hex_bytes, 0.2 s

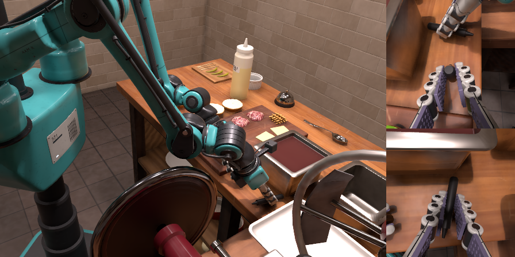R 239 654 657, 53 83 19, 34 0 -94, 14. L 169 650 730, 54 70 -47, -65 0 -76, 16. Camera 679, 3 56 83, 100 -5 0

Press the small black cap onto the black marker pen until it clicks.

80680A7D2800800800FEE8108057A7800800800FF5
